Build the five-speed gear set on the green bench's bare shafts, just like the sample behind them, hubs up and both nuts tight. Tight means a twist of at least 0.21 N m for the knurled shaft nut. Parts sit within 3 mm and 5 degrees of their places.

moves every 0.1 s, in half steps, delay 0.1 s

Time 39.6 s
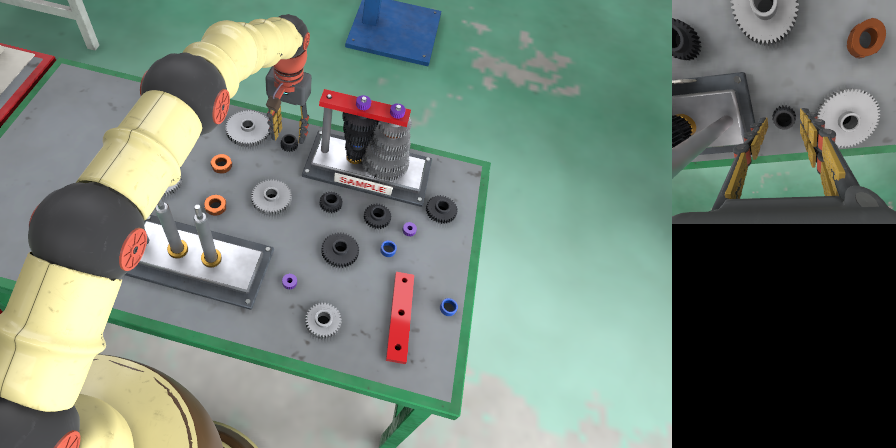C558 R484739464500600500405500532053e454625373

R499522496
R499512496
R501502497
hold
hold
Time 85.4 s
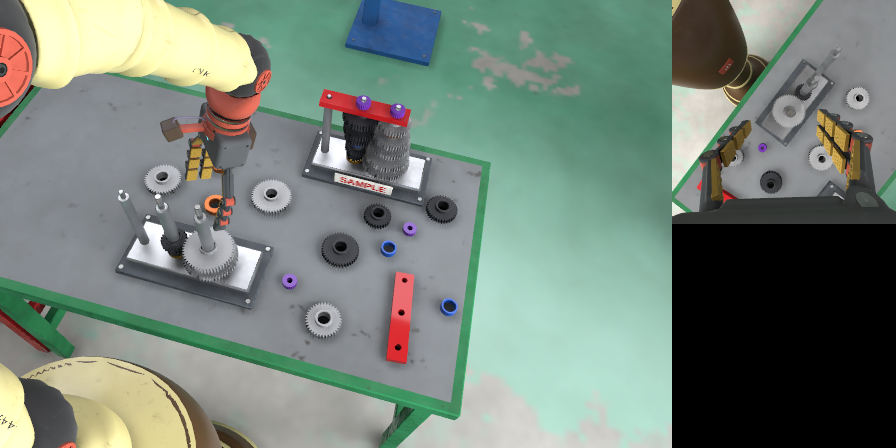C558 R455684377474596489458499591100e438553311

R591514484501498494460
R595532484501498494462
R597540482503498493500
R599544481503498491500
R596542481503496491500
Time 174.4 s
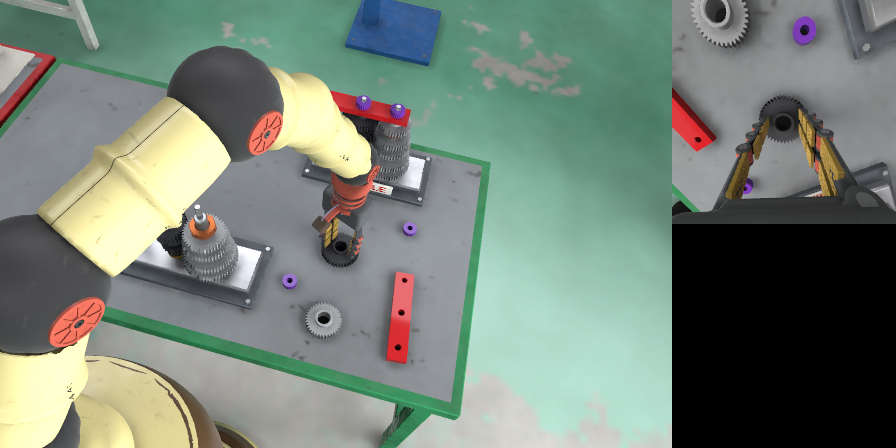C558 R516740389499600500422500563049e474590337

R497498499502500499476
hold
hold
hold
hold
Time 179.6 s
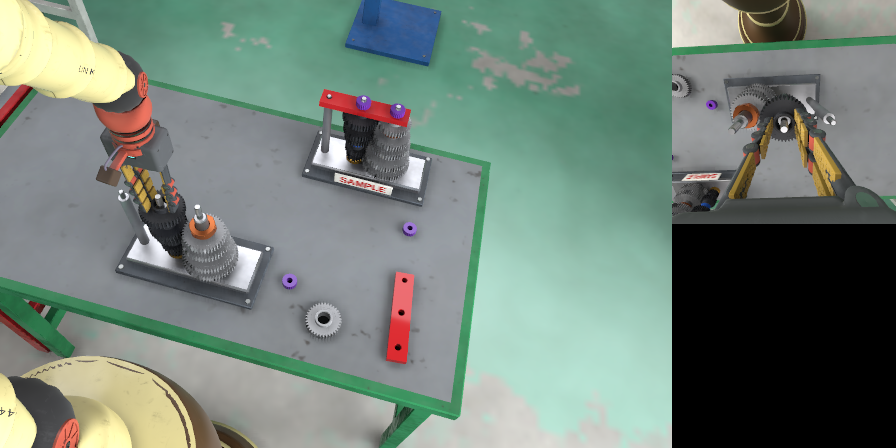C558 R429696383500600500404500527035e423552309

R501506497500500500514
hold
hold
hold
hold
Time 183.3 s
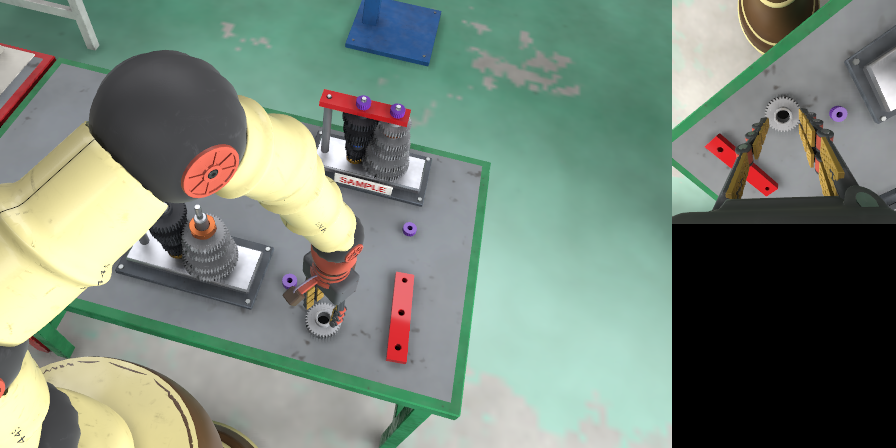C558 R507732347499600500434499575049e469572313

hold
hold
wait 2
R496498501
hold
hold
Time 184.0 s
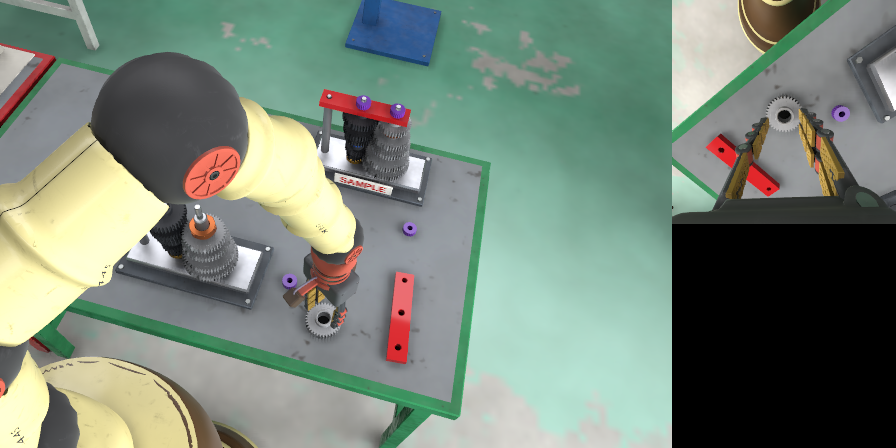C558 R507733347500600500434500575049e469572313

hold
R497504499
R497512499
R497524499
R497530499
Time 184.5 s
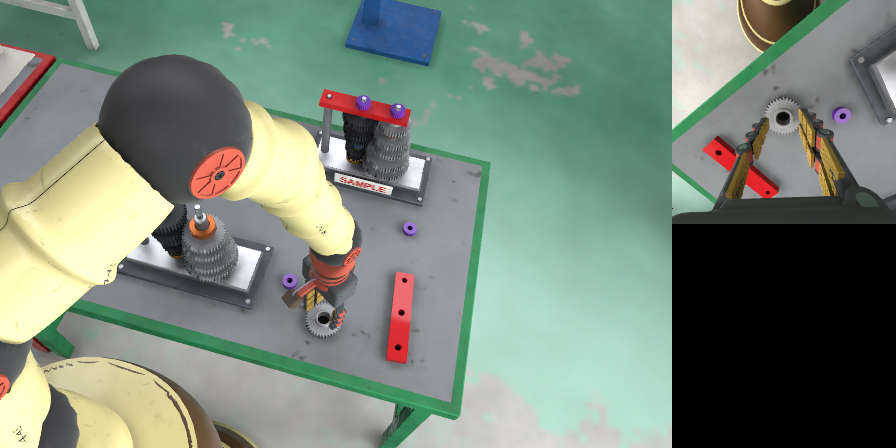C558 R507736347500600500434500575049e470575315

R497526499
R497516499
R496506498
hold
hold
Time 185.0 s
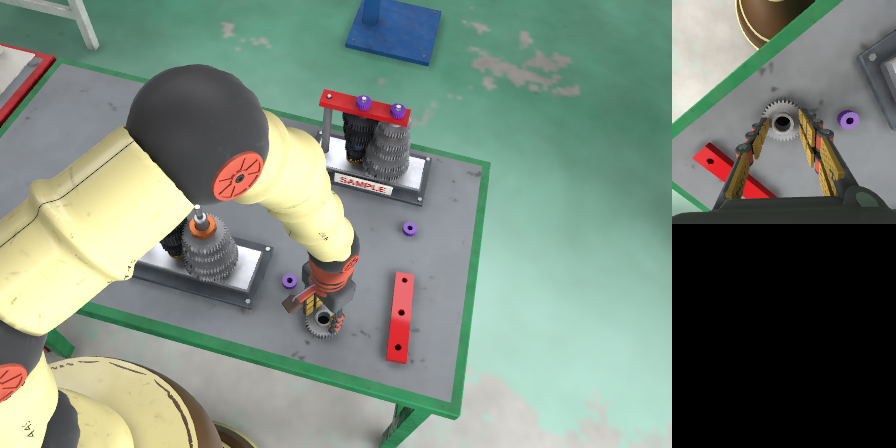C558 R507741347500600500434500575049e472578316

R499496498500500500476
hold
hold
hold
hold
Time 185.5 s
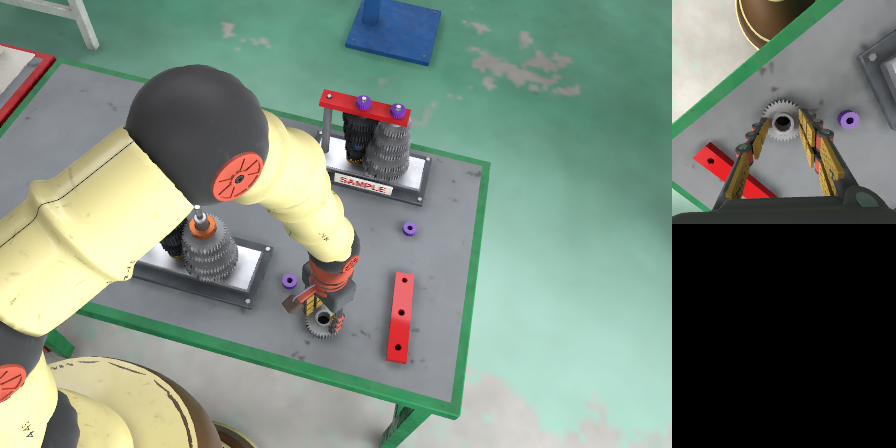C558 R507741347500600500434500575049e472578316

hold
hold
hold
hold
hold
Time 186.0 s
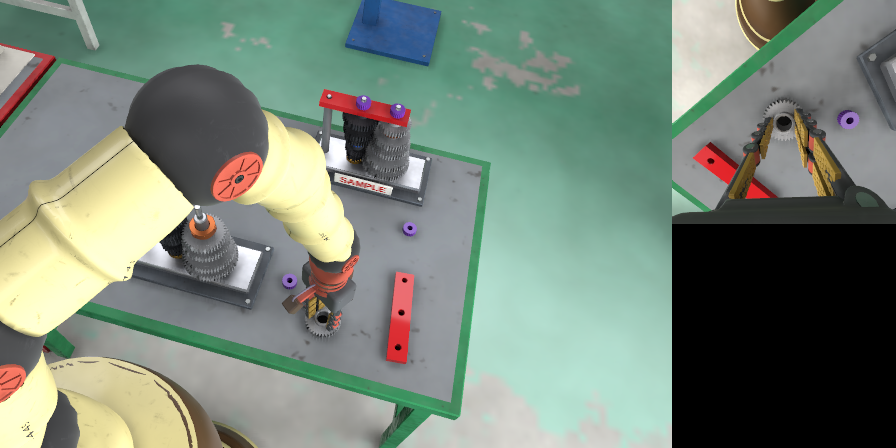C558 R507741347500600500434500575035e472578316

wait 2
R496486501
R491472501500498500500
R480450509500494500500
R466432514500490500500
R451418524500486500500
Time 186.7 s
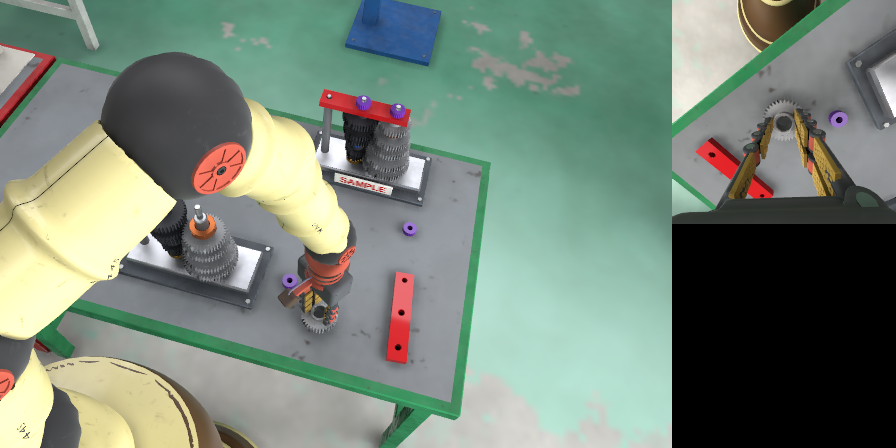C558 R504734349500600500432500573035e469574315

R440414529500484500500
R432414532500482500500
R430414533500482500500
R432414535501482502500
R432414535499480503500
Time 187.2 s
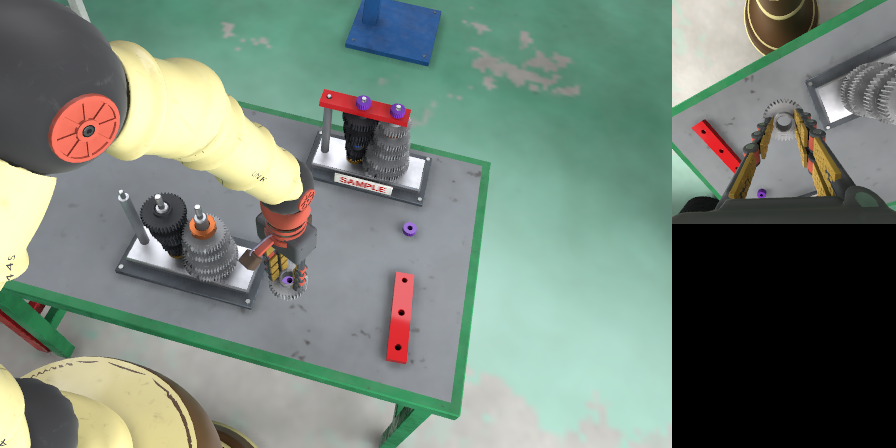C558 R487712357501600500421501562035e450559309

R430414533499480503500
R432414535501480502500
R430414533501480502500
R432416535501480502500
R430426536501480502500
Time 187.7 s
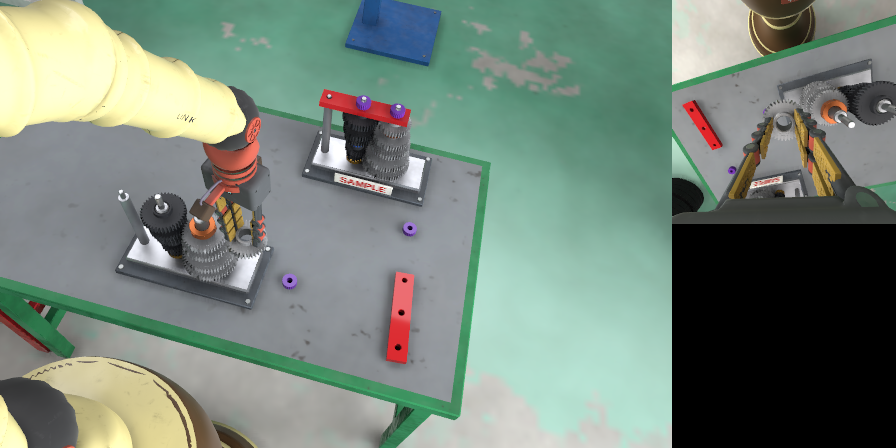C558 R468690366501600500411501546035e435549299

R428440537498480501500
R430460536498480501500
R437480531501482502500
R454492522502488503500
R473498514501492502500
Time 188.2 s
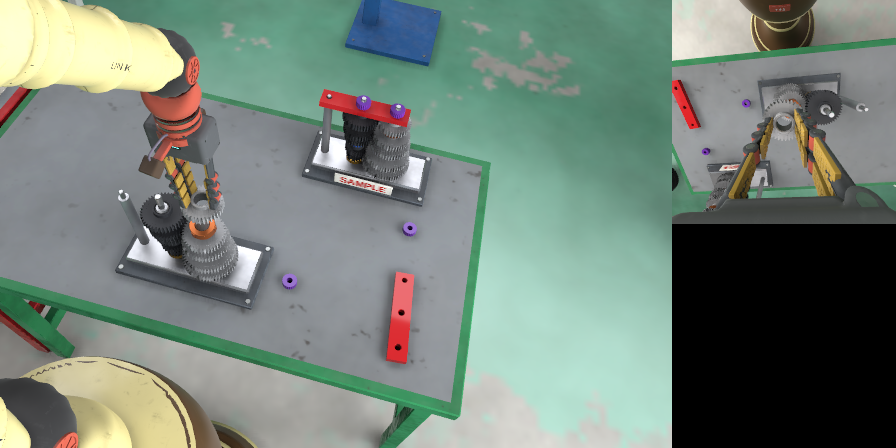C558 R449680376501600500404501530035e427546296

R487498506
R497496499501498502500
hold
hold
hold
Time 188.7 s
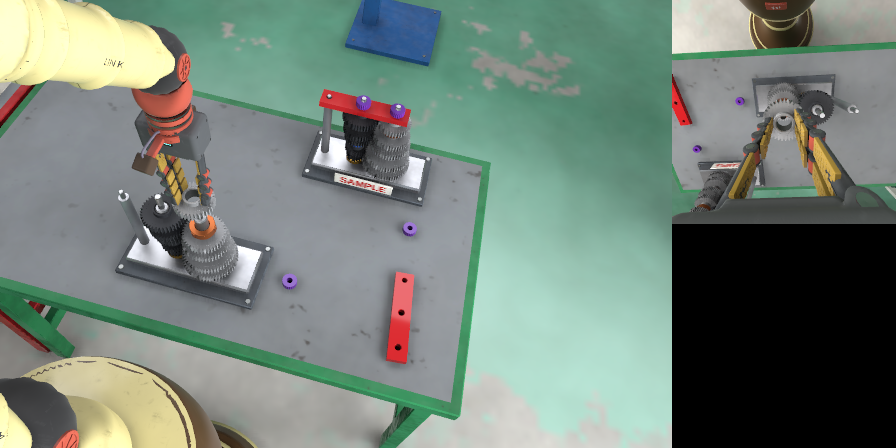C558 R447680377500600500404500527035e426547297

R500494500
R502494499
R503494498
R503494498
hold
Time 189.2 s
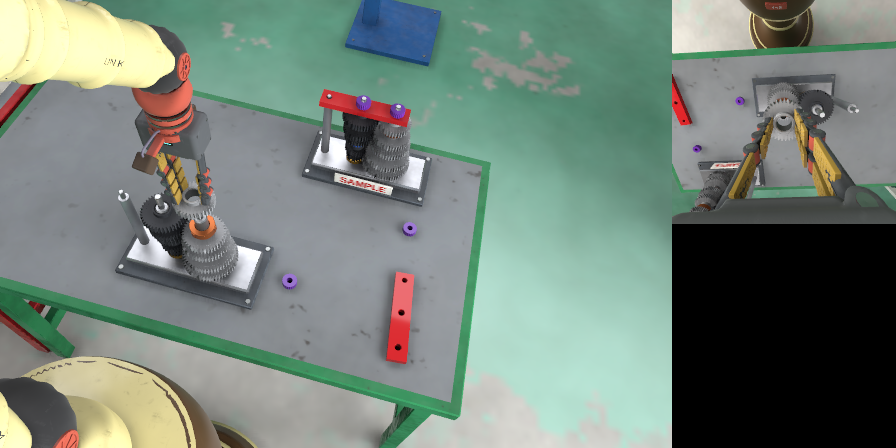C558 R447680378500600500404500527035e427547297

hold
R503506498
R503520498
R503540498
R503552498
R502554496
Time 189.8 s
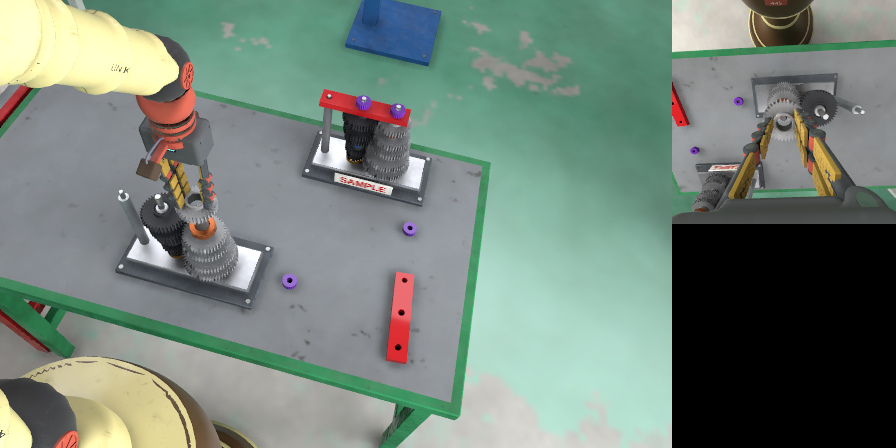C558 R447686378500600500404500527035e428548301

R502546496
R501532494
R501518497502500499514
R501506497
hold
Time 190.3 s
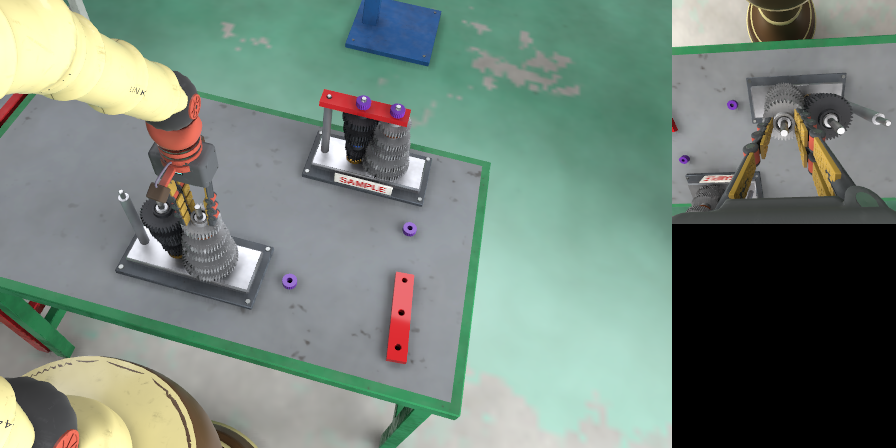C558 R447698378500600500404500527035e429552308

hold
hold
hold
hold
hold
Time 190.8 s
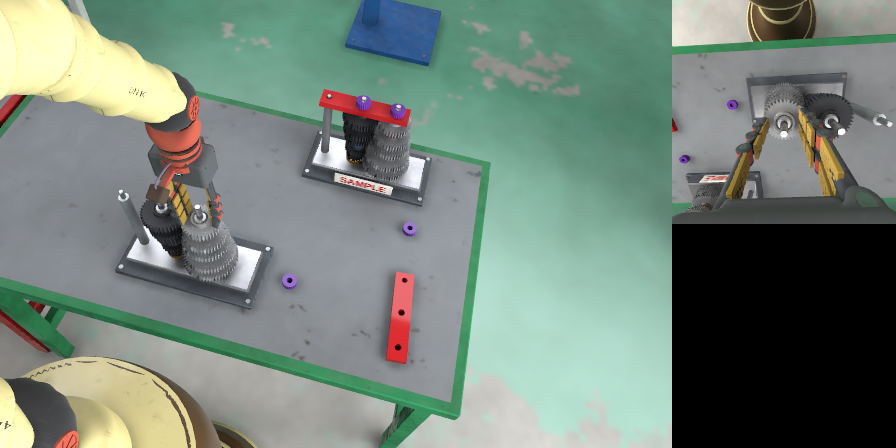C558 R447698378501600500404500527049e429552308

hold
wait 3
R503498493
hold
hold
hold
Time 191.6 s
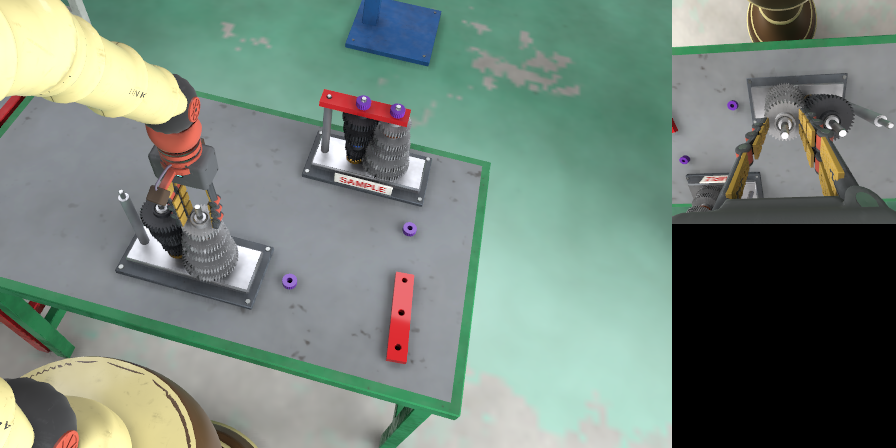C558 R447698377500600500404500527049e429552308

R501486497
R501474497
R503458498
R507446495
R517440493
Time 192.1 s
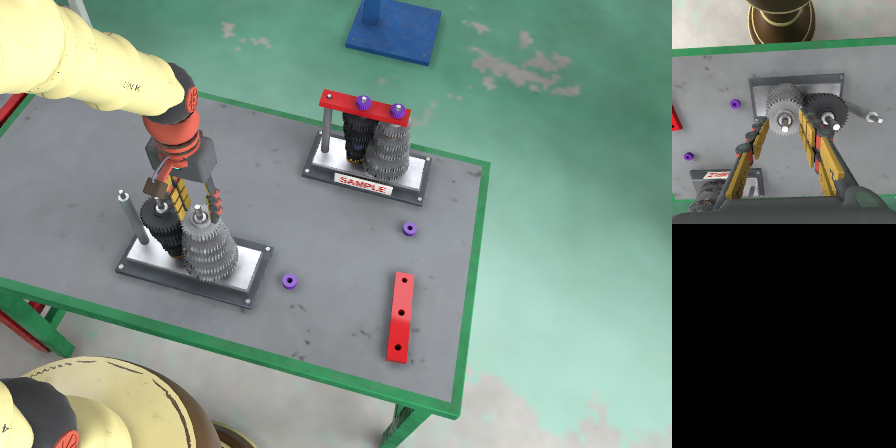C558 R448692377501600501404500527049e429550305

R529444490498498501505
R547462487
R564486483
R577512479500498500500
R588532476
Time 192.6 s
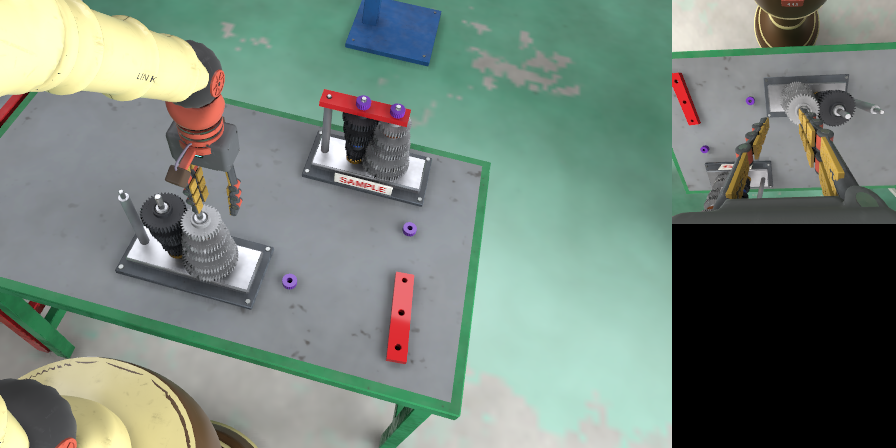C558 R462684373500600500403499525052e432548299

R593546473499498498500
R593552473499496498500
R593554473
R593554473501496497500
R593554473
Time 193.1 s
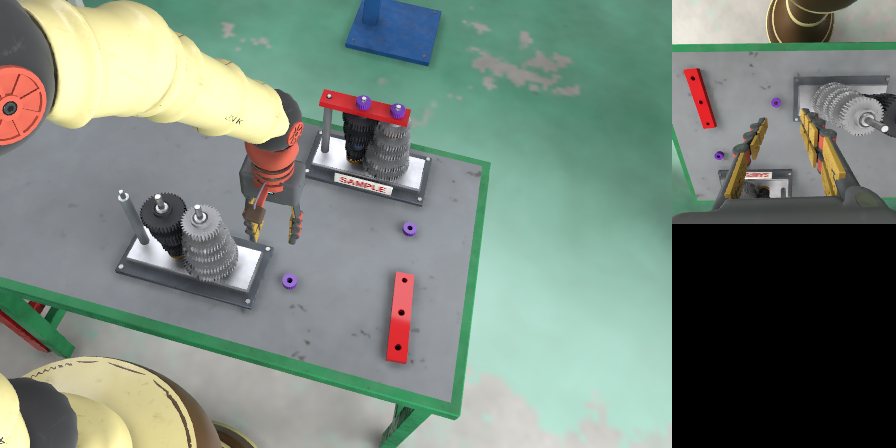C558 R487698367499600500403499522054e446554307

R593554473501498497500
R594552475501498497500
R593552473501496497500
R591554474501496497500
R591554474
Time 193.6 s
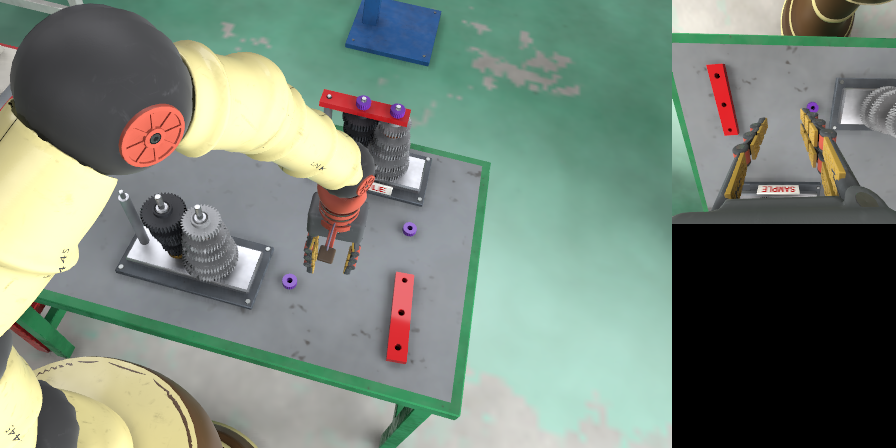C558 R513713360499600500402499520054e464565312

R591554474501498497500
R591554474501496497500
R588550476
R580546479499498496500
R567538481499498496500
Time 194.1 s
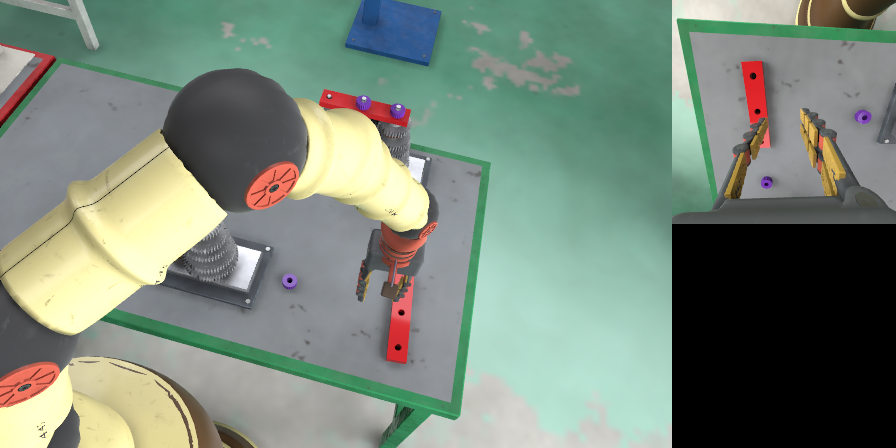C558 R536727354499600500402499518054e480576314

R553530486501498497500
R537518490501498497500
R520512494
R508504497
hold
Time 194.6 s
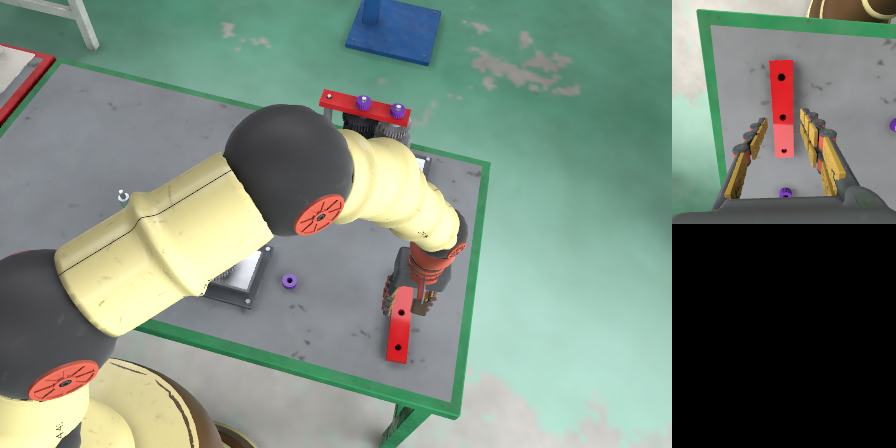C558 R547734350499600500401499516054e489584314

hold
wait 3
R497496499
R496496501
hold
hold
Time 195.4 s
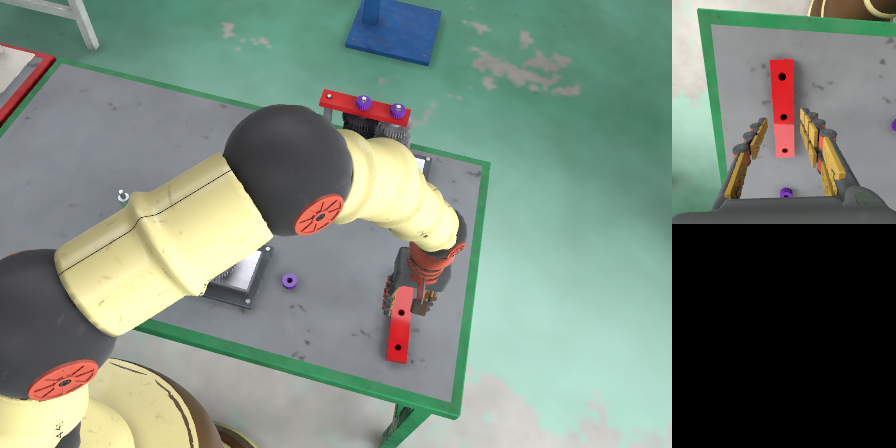C558 R547734351500600500401500516054e489585314

hold
R496502498
R498508497
R498518497
R499526498500502500500
R498532497
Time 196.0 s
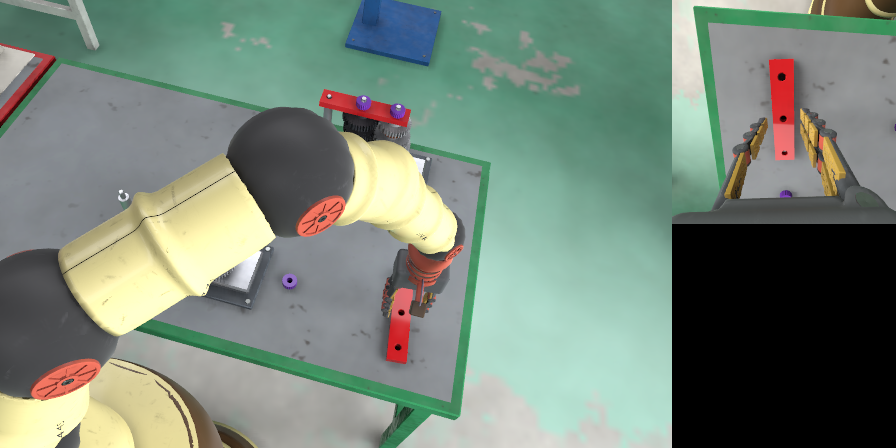C558 R547736351500600500401500516054e490586315

R498530497
R499520498
R497510499
hold
hold
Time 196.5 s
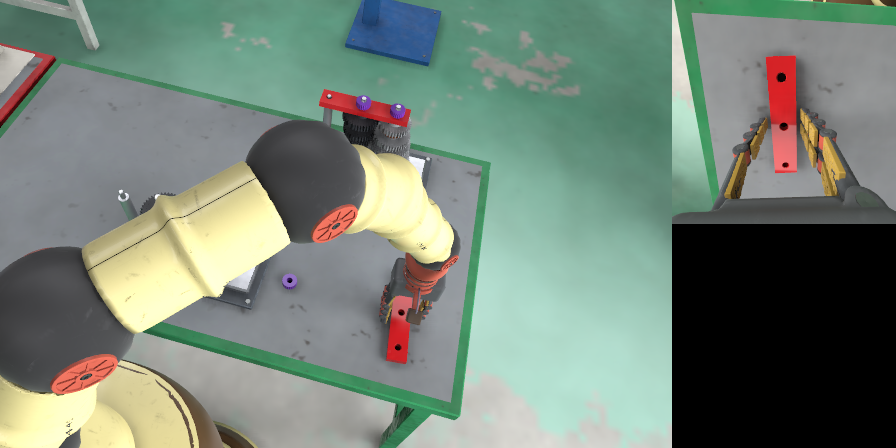C558 R547744350500600500402500517054e493591316

R498496497502500499476
hold
hold
hold
hold
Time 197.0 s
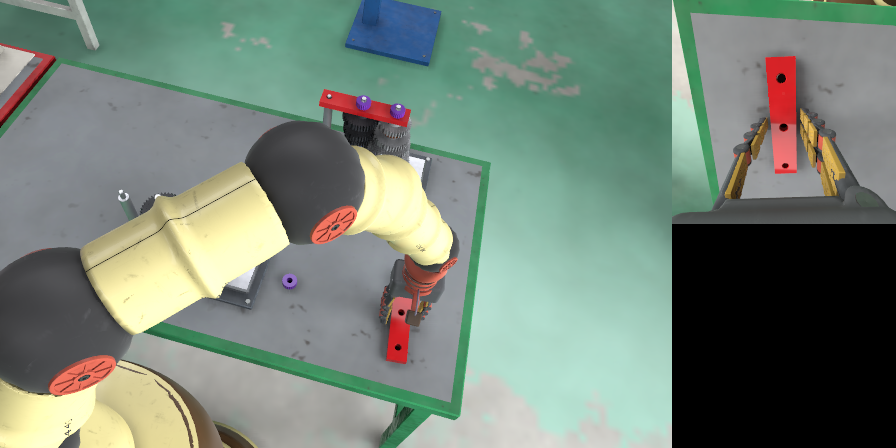C558 R547744350500600500401500517047e493591316

hold
hold
hold
hold
hold
R496488501
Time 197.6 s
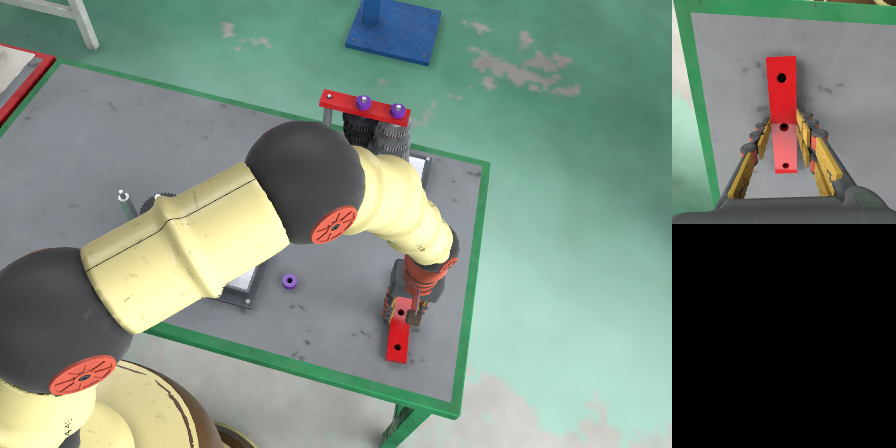C558 R547744350500600500401500517040e493591316

R489478502500498500500
R476462507500492500500
R459448511500486500500
R442438518500480500500
R426436523498474501500
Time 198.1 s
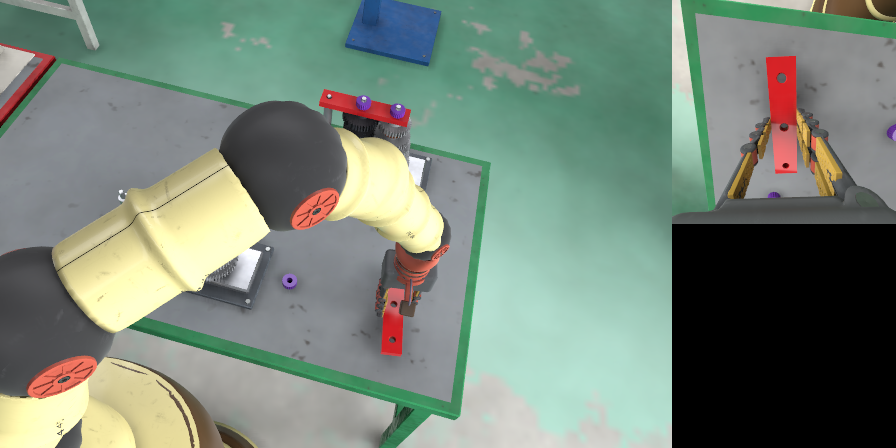C558 R541736352501600500400501510040e488585316

R416438526498470501500
R411440529499466503500
R408440529499466503500
R409438530501466502500
R409438530501466502500
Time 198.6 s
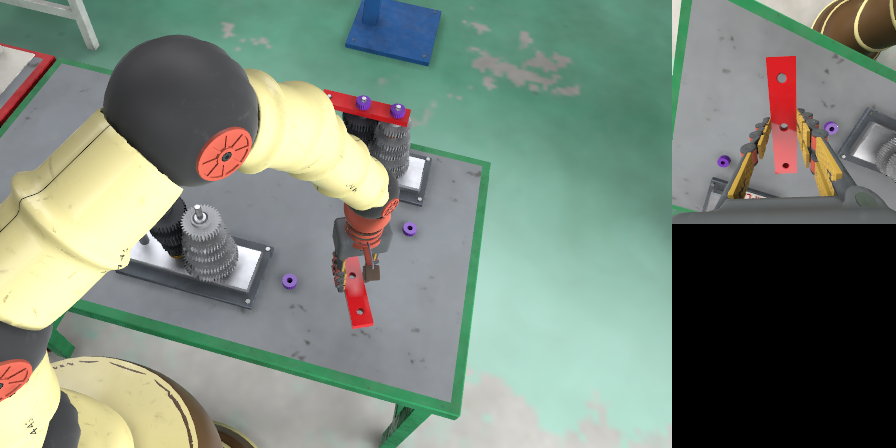C558 R518720361501600500402501480040e470571316

R408438529499466503500
R408438531499466503500
R408440531501466502500
R409440530501468502500
R408440529499468503500
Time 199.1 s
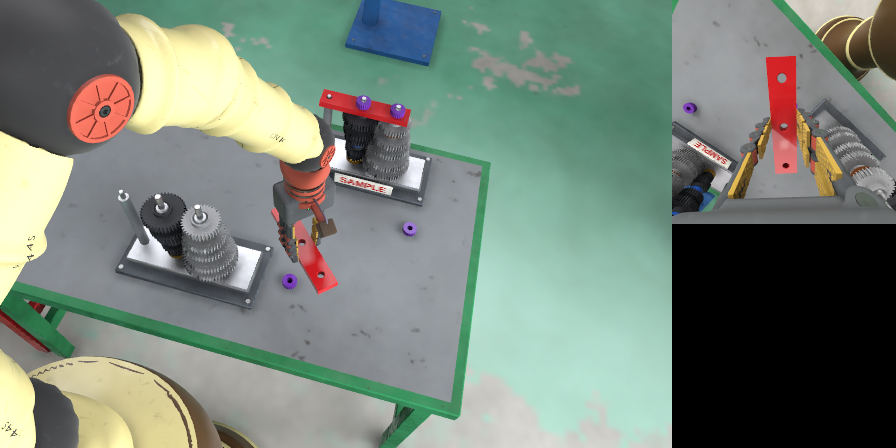C558 R493704370501600500413501450040e452559312

R409438530499466503500
R409438530499466503500
R409442530499466503500
R408446531501466502500
R406454533501464502500
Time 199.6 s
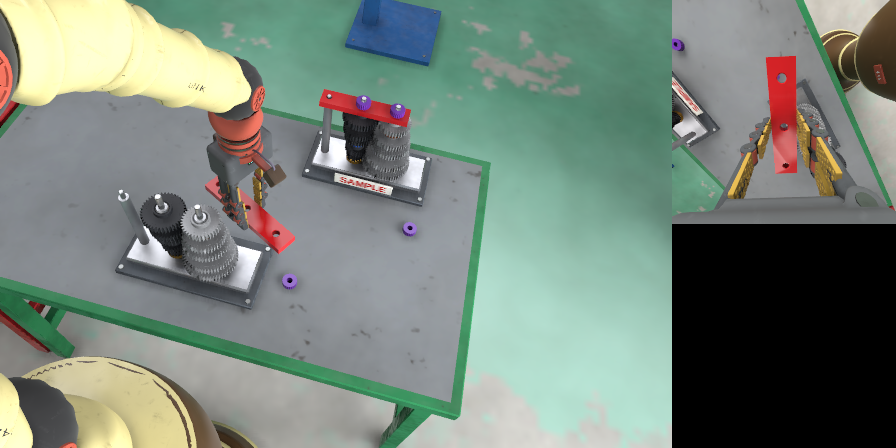C558 R468689378501600500433500425040e437551307

R406464533499464503500
R404474534499464503500
R406484533499464503500
R417492527501468502500
R433494522501476502500
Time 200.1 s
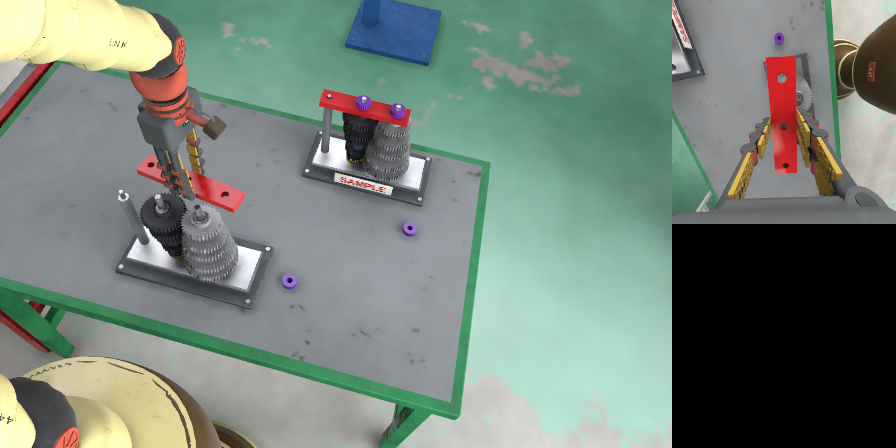C558 R442683388501600499462500408040e427549306

R454494514501482502500
R474494508501488502500
R489496502
hold
R502496499
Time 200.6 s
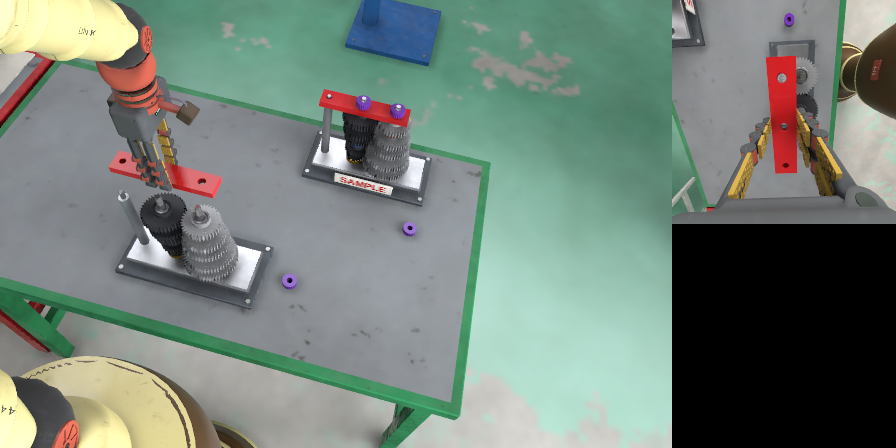C558 R432683391501600500473500404040e424549308

hold
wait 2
R502494496
R504496495
hold
hold
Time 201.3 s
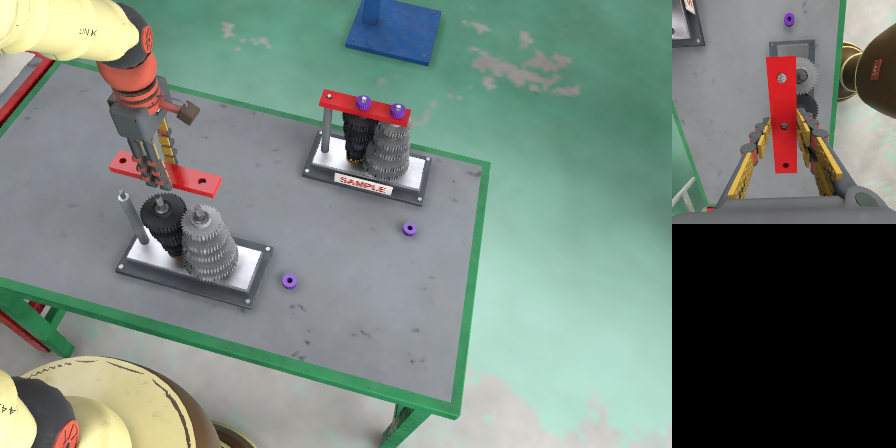C558 R432683391500600500473500404040e424549308

R502494499
hold
R500496493
R498496482
R494498470
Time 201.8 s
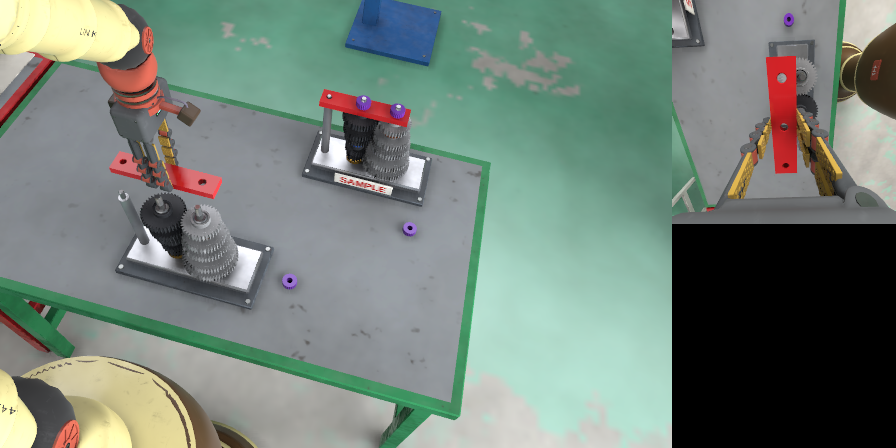C558 R432683390501600500473500404040e424549307

R491502458
R493506461498498501500
R496512476
R499518491
R501526497
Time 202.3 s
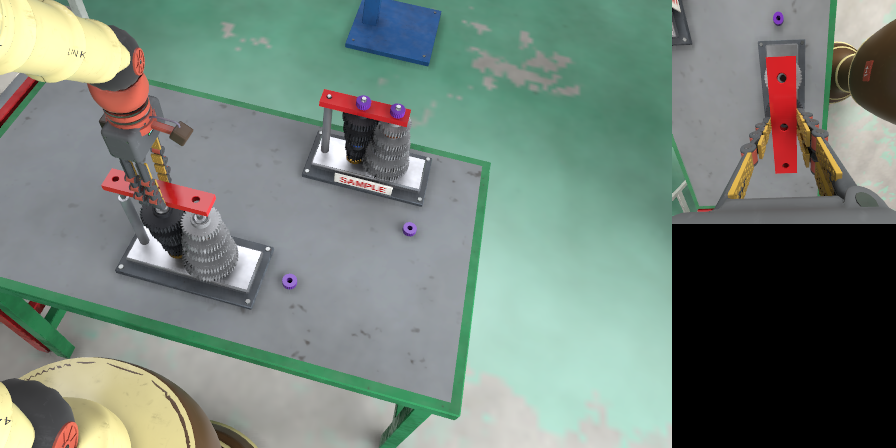C558 R430686383500600499474500403040e423548303

R501528497
R501530497503500501500
R501524497
R502514499
R502506499500500500515
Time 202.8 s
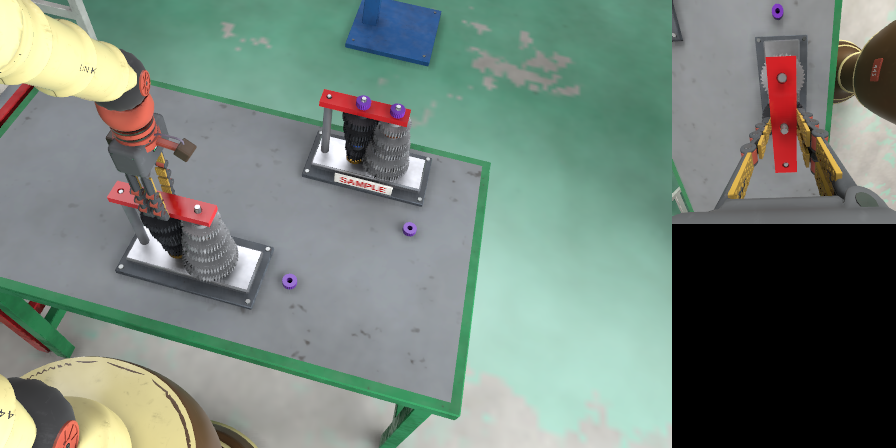C558 R430694382500600500474500403040e423551308

R502500499500500500514
hold
hold
hold
hold
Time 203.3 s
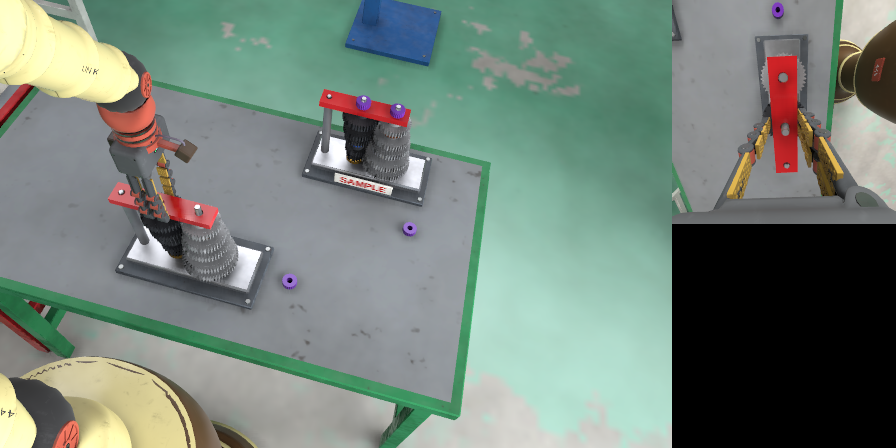C558 R430695383500600500474500403048e423552309

hold
hold
hold
hold
R502488496
R502478496
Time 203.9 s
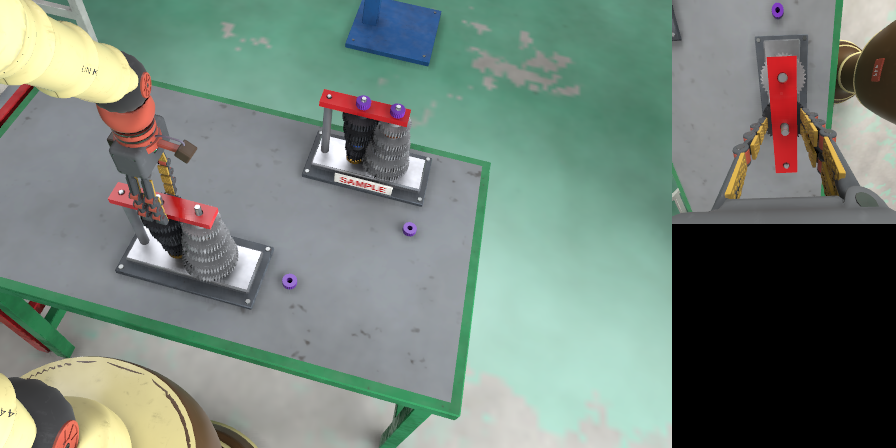C558 R430694383500600500474500403054e423551308

R511468495
R523464491500502500492
R541460489500504500500
R556462486500506500500
R575476483500506500500
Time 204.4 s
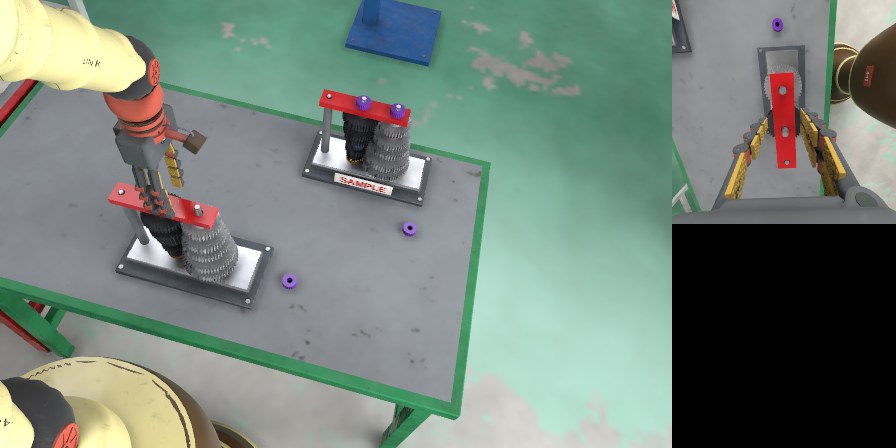C558 R437686381500600500472500404054e424549303

R589490478500508500500
R592508479499508498500
R589526478499508498500
R580548479499506498500
R573564479501506497500
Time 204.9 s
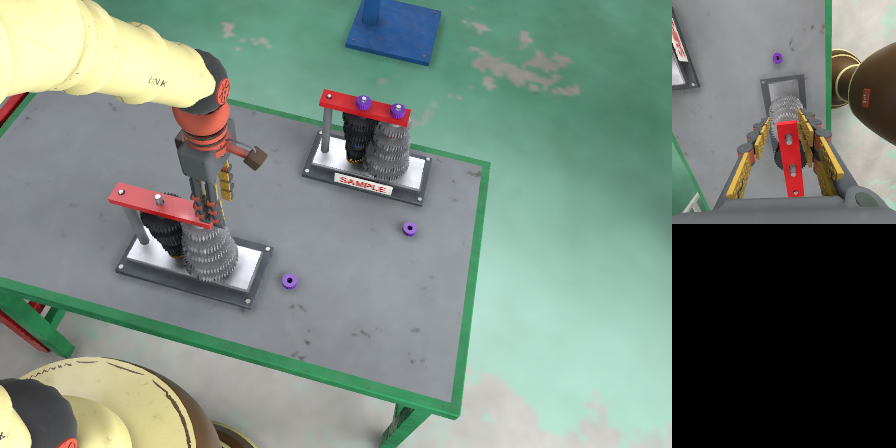C558 R460689376499600500465500406046e431549302

R565578482501506497500
R559586484501504497500
R555592484501504497500
R552594484501504497500
R550590485501504497500
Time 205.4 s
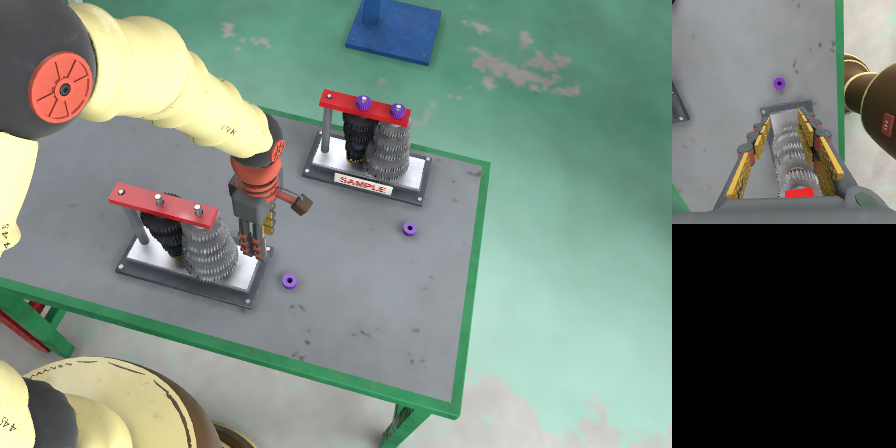C558 R477712372499600500461499408046e444558314

R546584486502504499500
R537570490502504499500
R529554490
R519536492501502497500
R511522495
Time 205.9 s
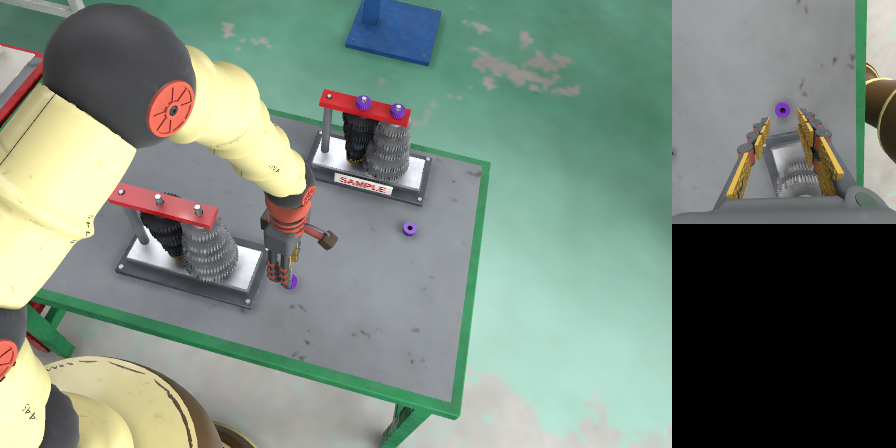C558 R488731369499600500458499409046e457571324

hold
hold
hold
R499498498
hold
R497498499
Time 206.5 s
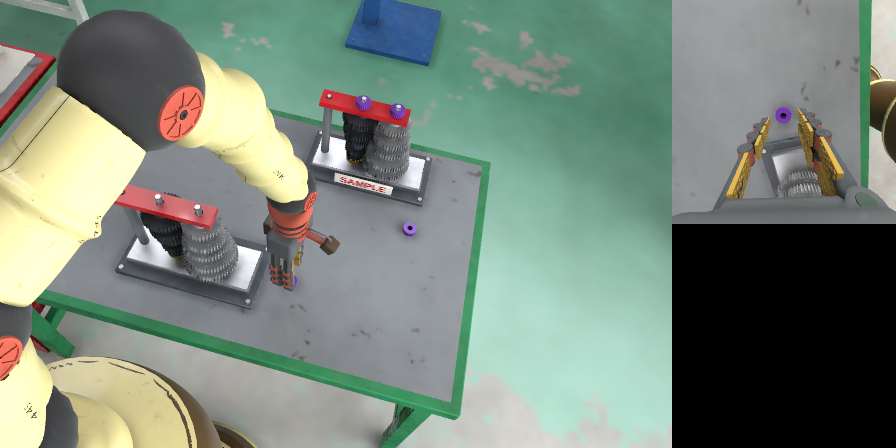C558 R489734368500600500458500409046e459574326

hold
R497498499
hold
hold
R499502498
R500510500
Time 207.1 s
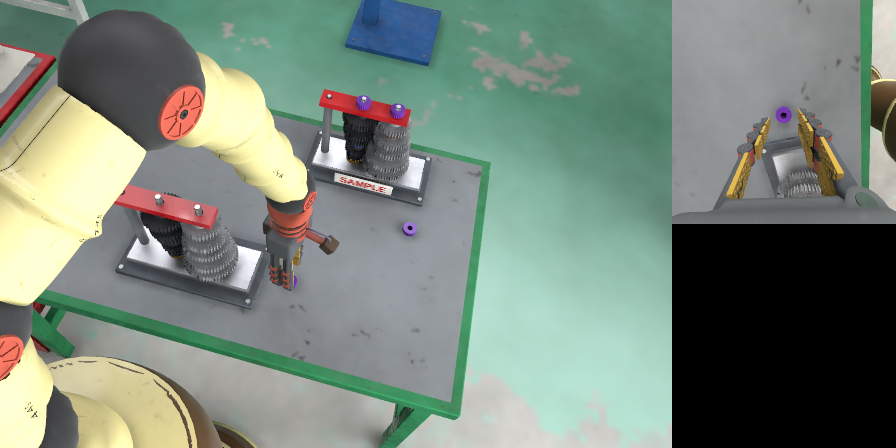C558 R489734369500600500458500409046e459574326

R502520499
R502528499
R500530500
R499528498
R499520498
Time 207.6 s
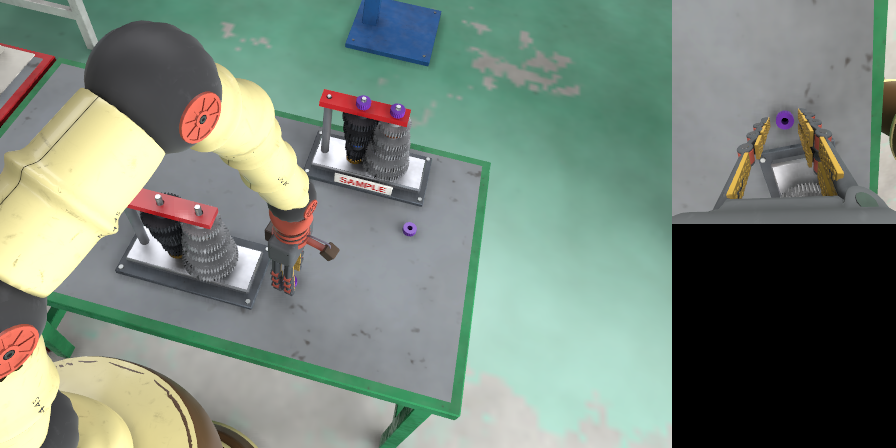C558 R489741369500600500458499409046e462578329

R499512498
R499504498
hold
hold
R499496498502500499477
hold
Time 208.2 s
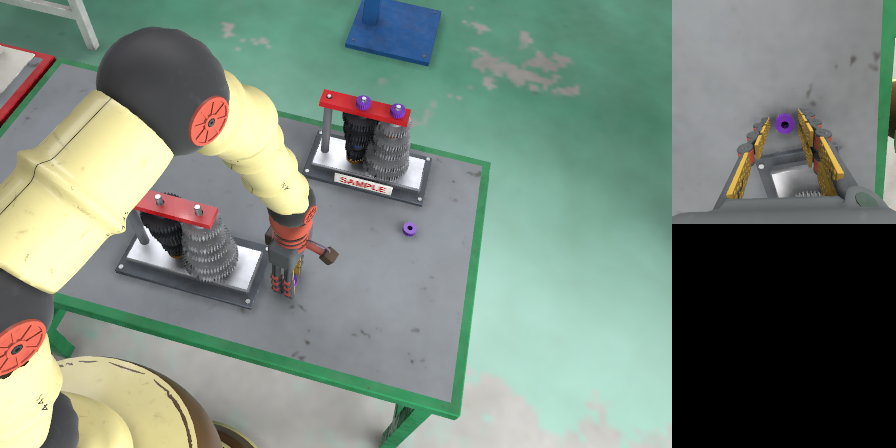C558 R489744369500600500458500409046e463581331

R499496498500500500500
hold
hold
R499498498
hold
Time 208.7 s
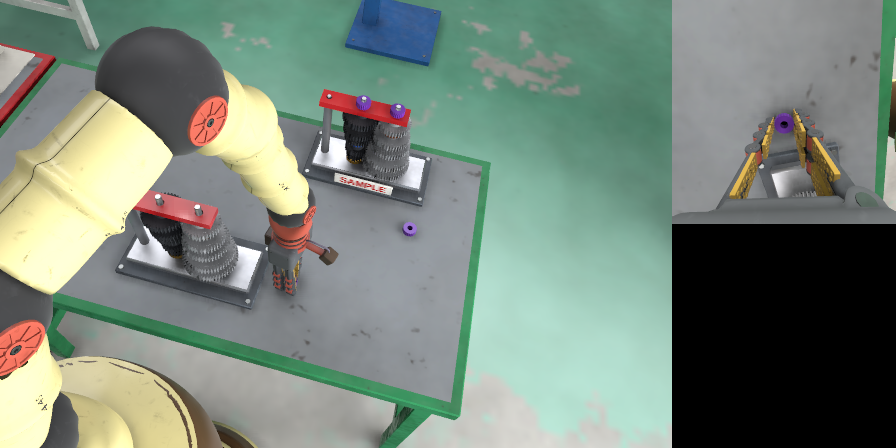C558 R489744369500600500458500409031e463581331

hold
hold
R499498498500500500490
hold
hold
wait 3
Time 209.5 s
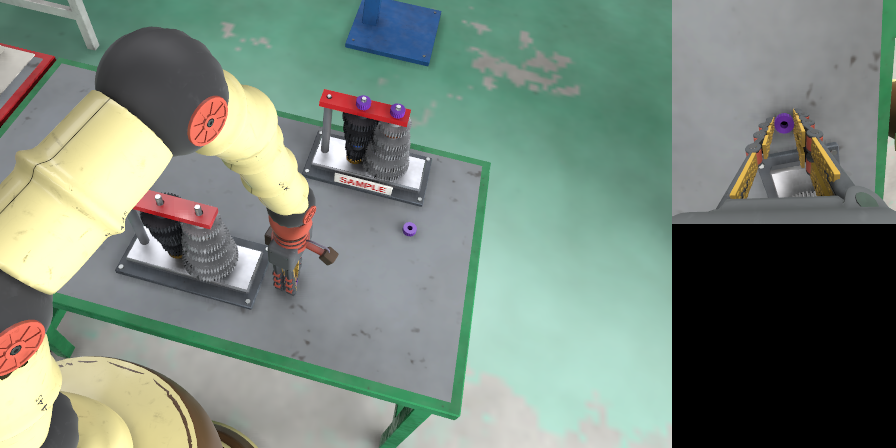C558 R489744369500600500458500409030e463581331

hold
R497488499
R494476499
R488458501
R479444502
R472426505500502500500
R463412506
